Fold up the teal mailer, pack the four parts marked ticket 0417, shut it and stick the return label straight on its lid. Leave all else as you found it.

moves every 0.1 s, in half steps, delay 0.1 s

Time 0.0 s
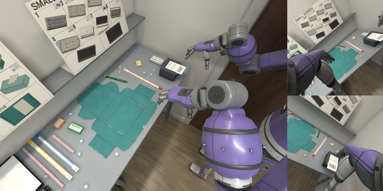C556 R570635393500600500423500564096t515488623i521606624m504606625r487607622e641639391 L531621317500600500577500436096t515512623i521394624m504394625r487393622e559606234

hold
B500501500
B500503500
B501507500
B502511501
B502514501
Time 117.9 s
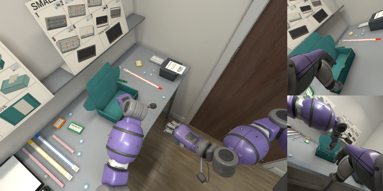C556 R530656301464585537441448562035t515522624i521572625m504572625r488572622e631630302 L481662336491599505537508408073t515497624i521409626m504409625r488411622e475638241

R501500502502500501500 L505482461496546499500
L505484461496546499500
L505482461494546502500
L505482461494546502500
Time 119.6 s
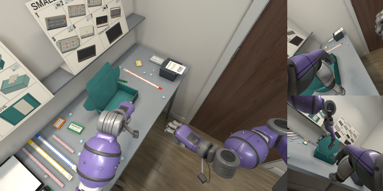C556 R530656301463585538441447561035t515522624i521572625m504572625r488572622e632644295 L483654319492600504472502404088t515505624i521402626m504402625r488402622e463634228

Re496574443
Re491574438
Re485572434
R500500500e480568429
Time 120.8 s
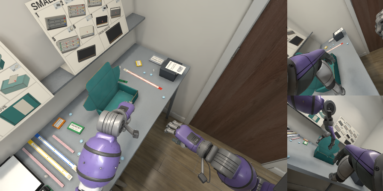C556 R530655301463585538441447561035t515522624i521572625m504572625r488572622e616678252 L483655319492600504472502404088t515505624i521402626m504402625r488402622e463634228

hold
hold
hold
B502498500
B506495500
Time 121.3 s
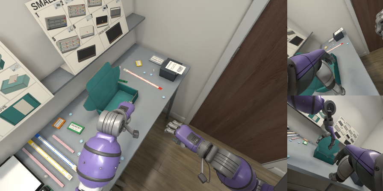C556 R530655301463585538441447561035t515522624i521572625m504572625r488572622e616678252 L483655319492600504472502404088t515505624i521402626m504402625r488402622e463634228

B510491500
B515486499
B519482499
B523479499
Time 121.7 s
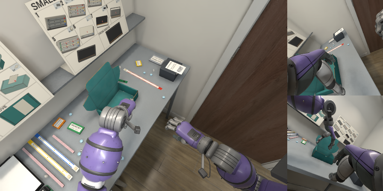C556 R533655308463585538441447561035t515522624i521572625m504572625r488572622e619678260 L485654326492600505472502404088t515505624i521402626m504402625r488402622e465634236

B527476499
B530473499
B533470498
B536468498
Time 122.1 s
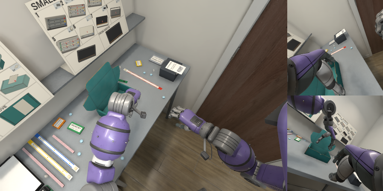C556 R538655323463585538441447561035t515522624i521572625m504572625r488572622e624678276 L491655341492600504471502404088t515505624i521402626m504402625r488402622e471634252

L500500500 B539465498
B541463498
B542463498
B543461498
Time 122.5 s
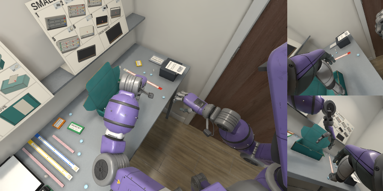C556 R546655345464585538442447562035t515522624i521572625m504572625r488572622e632678297 L498655363492600504471502404088t515505624i521402626m504402625r488402622e478634275

B544460498
B543460498
B544461498
B543462498
